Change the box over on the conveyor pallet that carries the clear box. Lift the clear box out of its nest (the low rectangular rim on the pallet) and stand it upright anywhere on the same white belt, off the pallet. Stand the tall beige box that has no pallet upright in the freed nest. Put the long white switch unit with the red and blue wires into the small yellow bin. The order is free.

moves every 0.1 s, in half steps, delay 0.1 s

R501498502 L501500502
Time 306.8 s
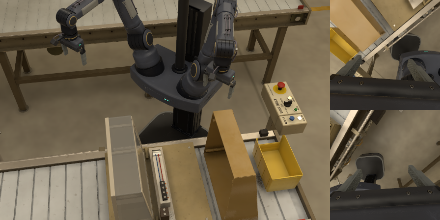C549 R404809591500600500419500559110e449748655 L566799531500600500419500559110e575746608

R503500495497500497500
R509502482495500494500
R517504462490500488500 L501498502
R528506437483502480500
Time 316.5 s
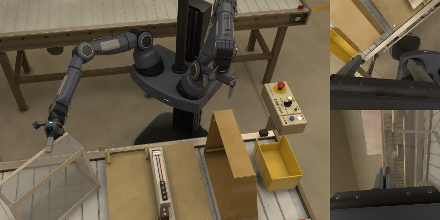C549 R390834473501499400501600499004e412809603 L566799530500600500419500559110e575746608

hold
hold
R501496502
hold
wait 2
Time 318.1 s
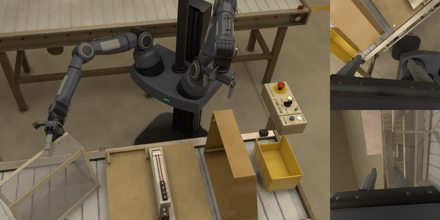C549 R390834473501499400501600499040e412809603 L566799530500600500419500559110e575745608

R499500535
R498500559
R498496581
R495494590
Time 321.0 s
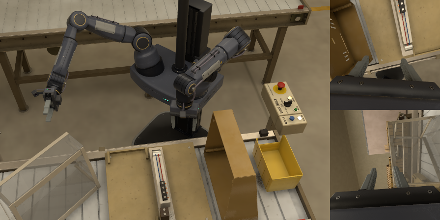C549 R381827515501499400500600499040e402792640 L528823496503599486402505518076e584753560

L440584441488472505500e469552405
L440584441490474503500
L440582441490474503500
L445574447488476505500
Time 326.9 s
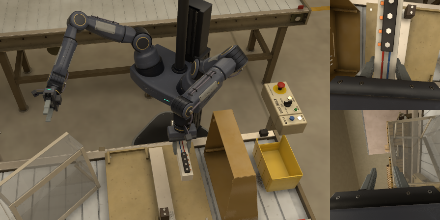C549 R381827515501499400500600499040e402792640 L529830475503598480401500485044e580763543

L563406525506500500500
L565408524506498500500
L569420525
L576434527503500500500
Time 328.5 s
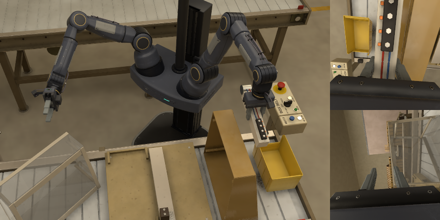C549 R381827515501499400500600499040e402792640 L604807500501600493401500484044e581747579

L567580527506500500500
L563584525506500500500
L562586523504500499500
L563586525504500499500
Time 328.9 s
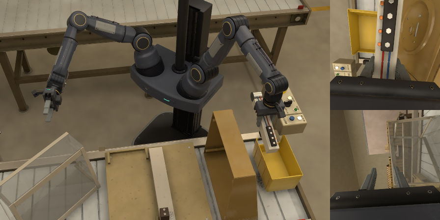C549 R381827515501499400500600499040e402792640 L618825505501600497401500485044e583748576

L562586526506500500500e536520472
L562588526
L563588525503498500500
L559584523506500500500
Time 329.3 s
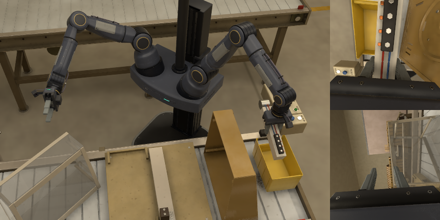C549 R381827515501499400500600499040e402792640 L632844509500600500401500485044e590752569

L555578522
L547562518503500500500
L533542514
L519524510
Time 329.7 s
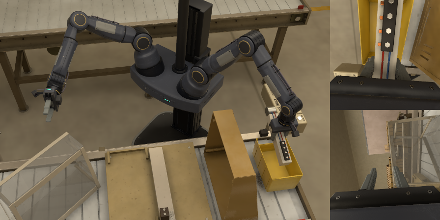C549 R381827515501499400500600499040e402792640 L643860513500600503401500485044e600759563

L508510506
hold
hold
hold
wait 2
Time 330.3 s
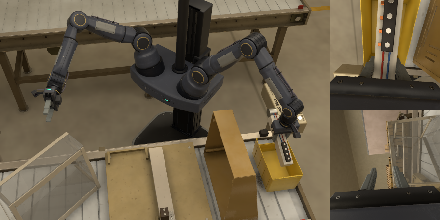C549 R381827515501499400500600499040e402792640 L644863514500600503401500485044e602761562

L497496503
hold
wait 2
L500508500
L500524500
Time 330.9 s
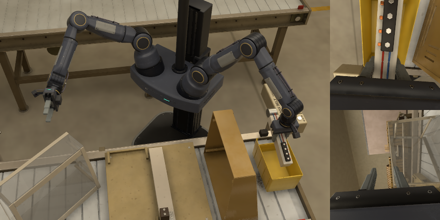C549 R381827515501499400500600499040e402792640 L644863514500600503401500485044e601761562

L500550500503500500500
L499568498
L500578497e535540476
L499576496500498500500
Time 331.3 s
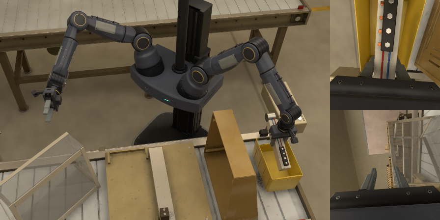C549 R381827515501499400500600499040e402792640 L644873513500600504401500485044e605765558

L500568494
L499558493
L501546492
L502536490
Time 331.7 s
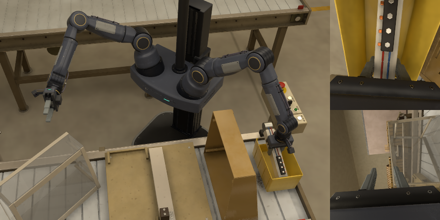C549 R381827515501499400500600499040e402792640 L644888511500600504401500484044e611774553

L502530490
L504520492
L500512494
L500506497
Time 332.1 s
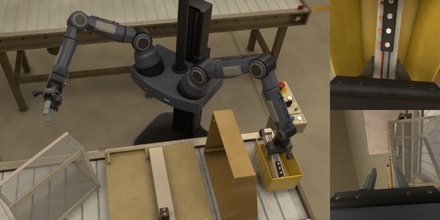C549 R381827515501499400500600499040e402792640 L644895509500600504401500484044e613779549

hold
hold
hold
L500496503
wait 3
L500498500500500500516
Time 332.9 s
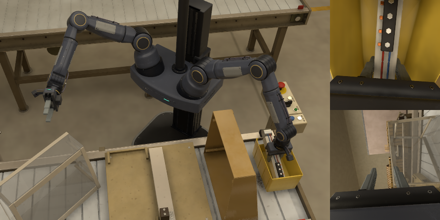C549 R381827515501499400500600499040e402792640 L645896508500600504401500484044e614780549

hold
hold
L500498503
hold
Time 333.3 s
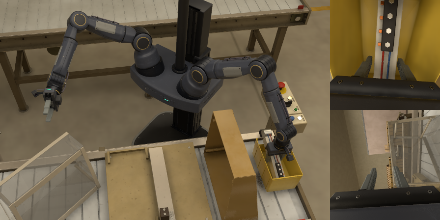C549 R381827515501499400500600499040e402792640 L645896508500600504401500484060e614780549

hold
L501496502
L499488498
L500472494
L501450489
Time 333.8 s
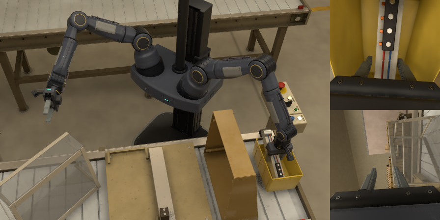C549 R381827515501499400500600499040e402792640 L645894507500600505401500484060e613779549

L502432487
L502422490
L502426496
L500446500
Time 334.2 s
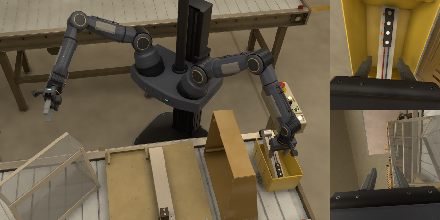C549 R381827515501499400500600499040e402792640 L645881505500600504401501484060e610774551

L498464501
hold
hold
hold
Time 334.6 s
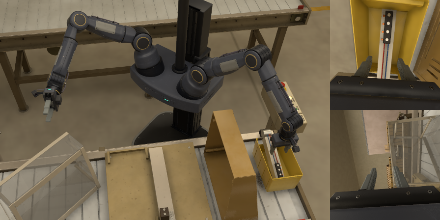C549 R381827515501499400500600499040e402792640 L645875505500600504401500484060e607770554

L503498503
hold
hold
L496488495496504498500
L492476488490506495500
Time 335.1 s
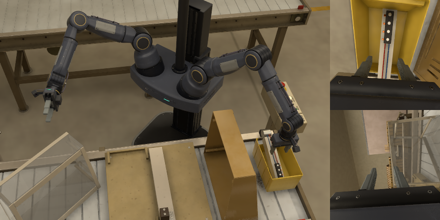C549 R381827515501499400500600499040e402792640 L645875505500600505401500484060e607770553

L486454478482510494500
L483436467475516492500
L478414456466520487500
L474402448462524483500
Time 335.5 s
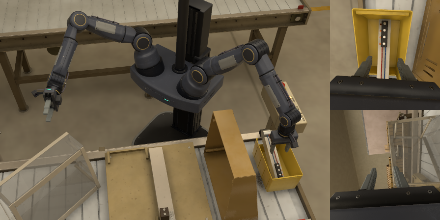C549 R381827515501499400500600499040e402792640 L642866500504600492400503491060e603764558

L472396445460524481500
L472396445460524481500
L472394445461524478500
L471392444462524477500
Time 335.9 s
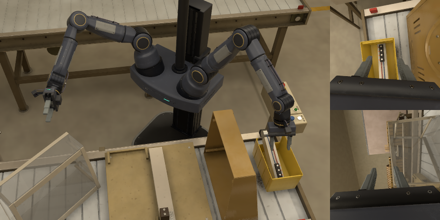C549 R381827515501499400500600499040e402792640 L637845488512592463401515506060e593754568

L471392444462522474500
L472394448462520474493
L470390447463518471500
L469396448464518470490
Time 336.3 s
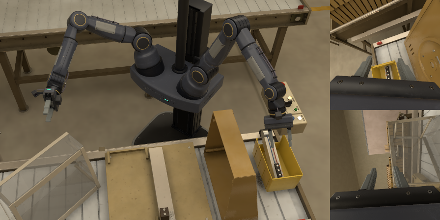C549 R381827515501499400500600499040e402792640 L630822476519575437408536515060e583748576

L459408448464516470500
L446420449463514469500
L428442449463514466500
L419462451466510466500
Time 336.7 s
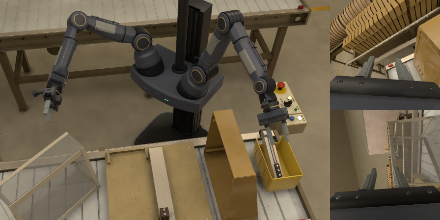C549 R381827515501499400500600499040e402792640 L621803465525551417420559512050e578746581

L406476451469504466500
L403486454476498465500
L401492455483488465500
L403492457491480465500e551538415
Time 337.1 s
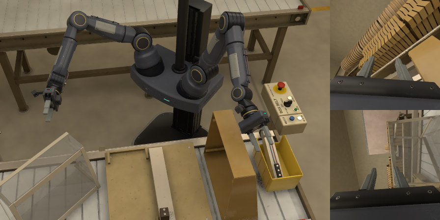C549 R381827515501499400500600499040e402792640 L601797455531524408438578500050e581747578

L405496460498472467500
L404496461504466468500
L410502469509462471500
L418508481512460471500
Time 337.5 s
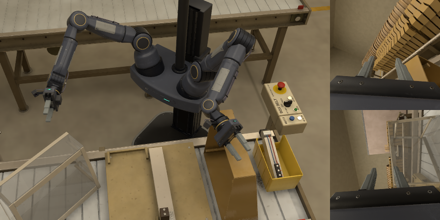C549 R381827515501499400500600499040e403792640 L581796446552512415459591488050e588757556

L434522506514458473500
L449536530514458473500
L470552557513458476500e427538442
L483564575516458479500e424524463
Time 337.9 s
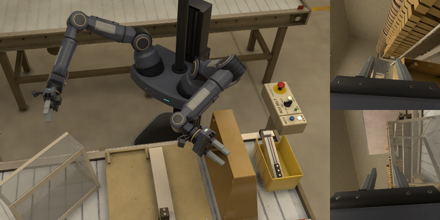C549 R381827515501499400500600499040e403792640 L565801446576507435482598490050e576770533

L489564577516462481500e430516476
L496554566513468484500e440514482
L500538550508478491500e456510488
L502524533506486495500e472508492
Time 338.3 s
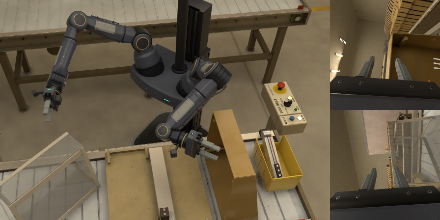C549 R381827515501499400500600499040e402792640 L562814461591501458498600498050e562774528

L503512516503492497500e486506496
hold
hold
hold
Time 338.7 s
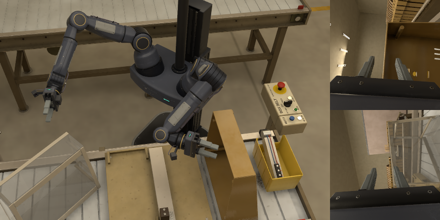C549 R381827515501499400500600499040e402792640 L562818465593499464501600500050e558775527

hold
hold
L503500503
L504500502
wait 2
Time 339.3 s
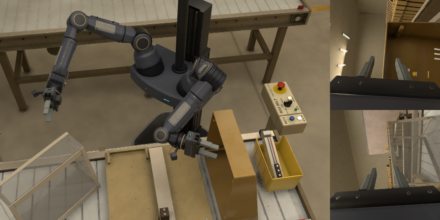C549 R381827515501499400500600499040e402792640 L563818465593499464501600500050e558775527

hold
L509498508498494501500
L520498514498488501500
L538500523500480500500e491494505
L550500531500472500500e482488510
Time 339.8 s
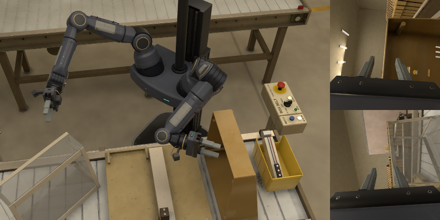C549 R381827515501499400500600499040e402792640 L565818466595500470500600500050e559775527

L556498539500466500500e482488510
L561498540498464501500e485492507
L561498540498464501500e488496505
L555498537501466502500e490500501
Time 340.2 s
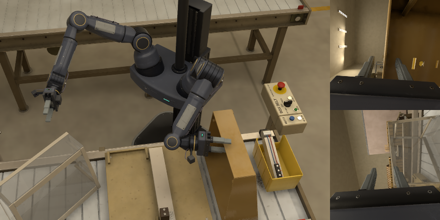C549 R381827515501499400500600499040e402792640 L578818474600500493500600500050e556772529

L548498532501470502500e492502499
L538498526500476500500e493502498
L524498519500484500500e493502498
L515500511500492500500e493502498
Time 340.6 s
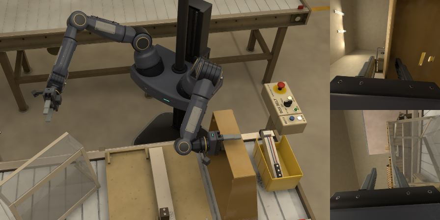C549 R381827515501499400500600499040e403792640 L587818479599500514500600500050e555772530

Le493502498
hold
hold
L501498502498498501460
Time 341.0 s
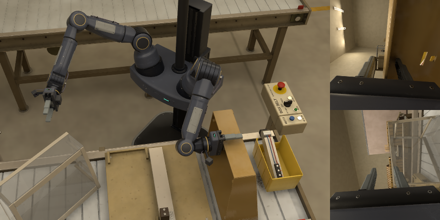C549 R381827515501499400500600499040e402792640 L588818480599500515500600500050e554772530

L501498502498498501460
L503498503500500500460
hold
L500498503500500500460
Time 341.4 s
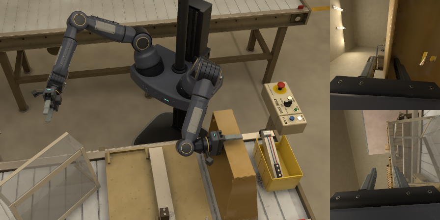C549 R381827515501499400500600499040e402792640 L588818480599500516500600500036e554772530

L500498503500500500472
L501500502
hold
hold
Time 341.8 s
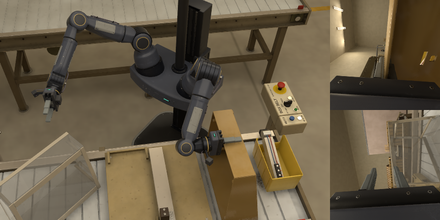C549 R381827515501499400500600499040e402792640 L588818480599500516500600500004e554772530

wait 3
L501486502e491496505
L501470502e483488514
L500440503e478474527
L501416504e472468535
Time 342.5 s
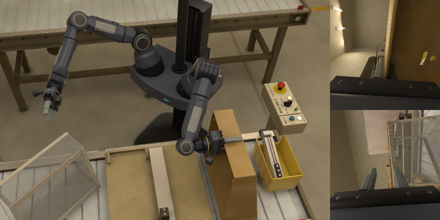C549 R381827515501499400500600499040e403792640 L588816480599502516498600501004e552770531

L501398504498502494500e468466540
L498392501e467468544
L494386500496510495500e478464548
L490390498497516497500e499464548
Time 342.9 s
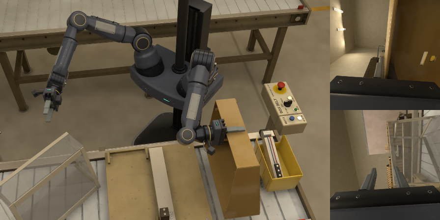C549 R381827515501499400500600499040e403792640 L588797480599501515499600501004e547763540

L488396495497524497500e514462551
L484408493499528498500
L478434490497534497500
L472462489497536497500
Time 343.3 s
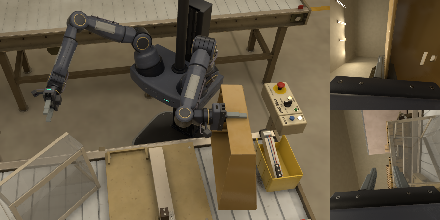C549 R381827515501499400500600499040e402792640 L585775478600501495499600500004e552753554

L470480489499538498500
L470490489500536500500
L468494490502534499500
L464496489499536496500
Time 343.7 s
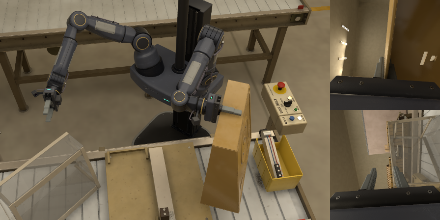C549 R381827515501499400500600499040e402792640 L579772476595501470499600500004e557749561

L461496488499536498500
L463494490499536498500
L460494490500536497500
L460494490499536498500
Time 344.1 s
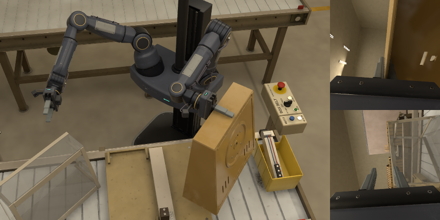C549 R381827515501499400500600499040e402792640 L571772472583500444500600500004e565747567

L457494489499538498500
L458492491499538498500
L457494492499536498500
L454494492499536498500
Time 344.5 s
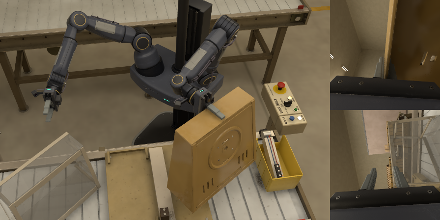C549 R381827515501499400500600499040e402792640 L562772470563500423500600500004e574747571

L451494492497538497500
L451494492497538497500
L452494493499536498500
L452492493497536500500
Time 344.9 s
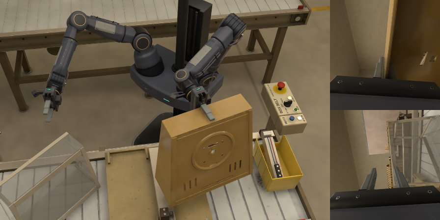C549 R381827515501499400500600499040e402792640 L551773468538499407501600499004e581747575

L451492495496536498500
L449494496496538498500
L449496496500536497500
L449492496499536498500
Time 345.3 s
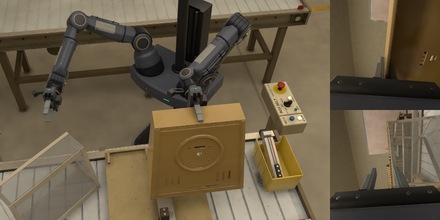C549 R381827515501499400500600499040e402792640 L540772466510498400501600498004e586748578

L449490496496536501500
L451492497496536501500
L446494498499536498500
L451494497499534498500
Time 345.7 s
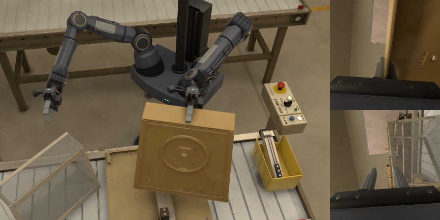C549 R381827515501499400500600499040e402792640 L528772465480497402500600497004e588749579

L452492499497532500500
L455492499496530501500
L459494498497528500500
L459492498496528501500
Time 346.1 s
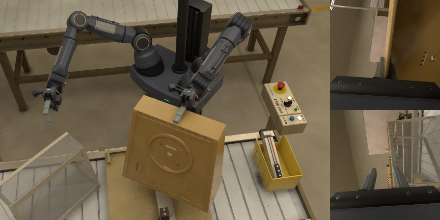C549 R381827515501499400500600499040e402792640 L517772464455497411499600497004e587749578

L457492499496528501500
L456492498496530501500
L452492499496534501500
L448492500495536504500
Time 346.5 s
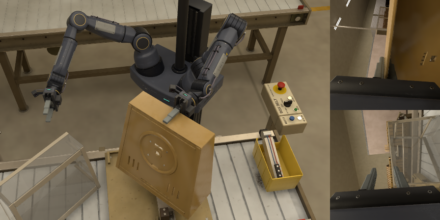C549 R381827515501499400500600499040e402792640 L506772464432497427499600497004e578747573

L448492500495536504500
L446492501494536505500
L447492503494536505500
L446488504494536505500
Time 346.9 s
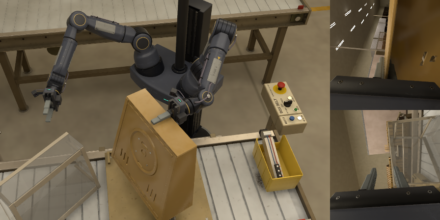C549 R381827515501499400500600499040e402792640 L496773464416496446497600497004e569748566

L449492504495536504500
L454492505495532504500
L460490505495528507500
L471492503498520504500
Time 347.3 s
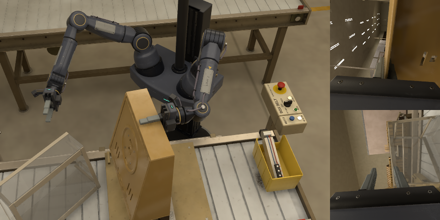C549 R381827515501499400500600499040e402792640 L485773465404494472495600496004e558752555

L483492504498512504500
L493492504
L500490503497500505500
hold
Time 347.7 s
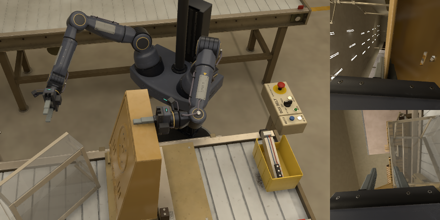C549 R381827515501499400500600499040e403791640 L480773465402493483494600497004e554755550

L503494503500502506500
hold
hold
hold
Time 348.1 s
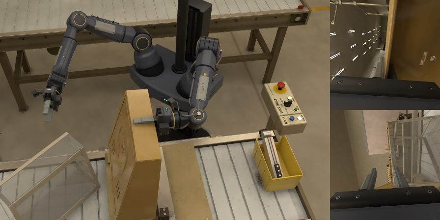C549 R381827515501499400500600499040e403791640 L480773465402492483492600497004e554755549

hold
L501490504
hold
hold
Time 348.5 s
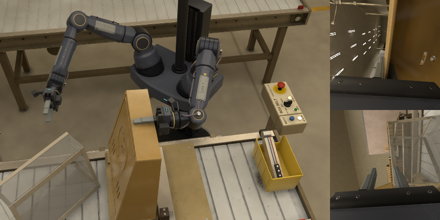C549 R381827515501499400500600499040e402792640 L480772465402492483493600497004e554755549

L501492504
hold
hold
L500504503498502504500
L500520503
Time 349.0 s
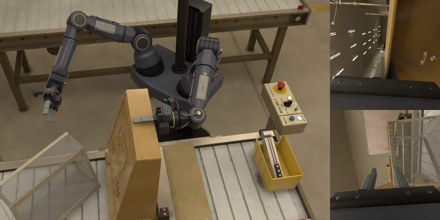C549 R381827515501499400500600499040e402792640 L480772465402492483493600497004e554755550

L500544500e482514481
L500564500
L498570501
L498562501501502502500
